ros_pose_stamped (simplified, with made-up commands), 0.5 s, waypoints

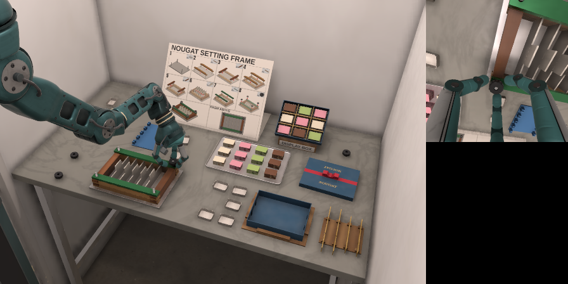R 388 346 68, 0 0 -100, -71 70 0, 35, tips 0 -26 152, 21 12 152, -24 14 152. Base. Camera 381 -724 1012, 10 77 -63, 99 -14 0
pose: {position: {x: 0.3883, y: 0.3463, z: 0.0675}, orientation: {x: -0.386, y: 0.923, z: 0.001, w: 0.001}}
gripper: {position: 0.0352}
thumb: {thumb_x: 0.0000, thumb_y: -0.0259, thumb_z: 0.1523}
index: {index_x: 0.0213, index_y: 0.0123, index_z: 0.1517}
middle: {middle_x: -0.0235, middle_y: 0.0136, middle_z: 0.1521}
base: {forward: 0.0000, left: 0.0000, turn_left: 0.000}

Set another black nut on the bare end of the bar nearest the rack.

pose: {position: {x: 0.3863, y: 0.3475, z: 0.0854}, orientation: {x: -0.386, y: 0.923, z: 0.001, w: 0.001}}
gripper: {position: 0.0379}
thumb: {thumb_x: 0.0000, thumb_y: -0.0265, thumb_z: 0.1523}
index: {index_x: 0.0236, index_y: 0.0139, index_z: 0.1526}
middle: {middle_x: -0.0244, middle_y: 0.0143, middle_z: 0.1521}
